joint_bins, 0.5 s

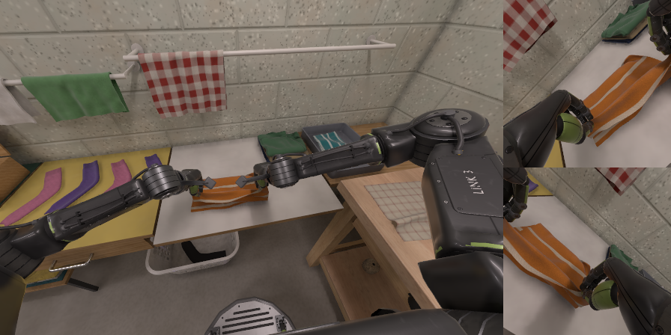R joints 99 36 -118 117 41 -61 93, 485 -97 97, 6 1 -100, 99 14 6, 0, tips 15 46 122, 22 53 125, 4 55 125, -13 49 122, -27 52 110. L joints 60 43 -71 117 36 -79 62, 486 126 98, 3 0 -100, -99 15 -3, 0, tips 17 -44 122, 21 -58 125, 4 -57 125, -12 -53 122, -27 -55 109. Torso joints 436. Base. Head -8 45. Camera 104 -11 587, 70 -10 -71, -14 -99 0

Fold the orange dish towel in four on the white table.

161 132 139 123 177 132 93 0 128 128 128 128 128 128 128 128 128 128 128 128 128 128 128 154 125 146 126 157 111 112 1 128 128 128 128 128 128 128 128 128 128 128 128 128 128 128 127 128 128 128 128 128
